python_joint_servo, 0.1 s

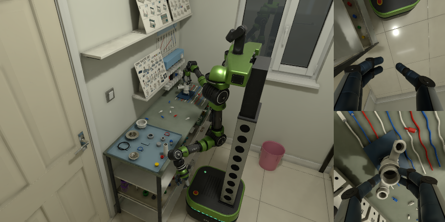R joints 39 34 78 10 -74 166, 588 -614 930, 0 1 -100, -91 42 1, 33, tips 0 -25 145, 12 26 146, -12 25 146. L joints 58 -17 114 -40 -103 -86, 160 477 765, 0 0 -100, -94 35 0, 26, tips 0 22 146, 12 -21 146, -12 -21 146. Torso joints 607. Base. Camera -167 1356 1980, 37 -74 -56, -89 -45 0
right.servo_j([0.688, 0.598, 1.362, 0.170, -1.287, 2.900])
right.gripper.move(0.033)
right.move_thumb(0.000, -0.025, 0.145)
right.move_index(0.012, 0.026, 0.146)
right.move_middle(-0.012, 0.025, 0.146)
left.servo_j([1.011, -0.289, 1.995, -0.707, -1.805, -1.501])
left.gripper.move(0.026)
left.move_thumb(0.000, 0.022, 0.146)
left.move_index(0.012, -0.021, 0.146)
left.move_middle(-0.012, -0.021, 0.146)
torso.move(0.607)
base.move(0.000, 0.000, 0.000)

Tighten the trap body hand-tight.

right.servo_j([0.687, 0.595, 1.365, 0.179, -1.284, 2.881])
right.gripper.move(0.019)
right.move_thumb(0.000, -0.024, 0.144)
right.move_index(0.012, 0.025, 0.146)
right.move_middle(-0.012, 0.023, 0.146)
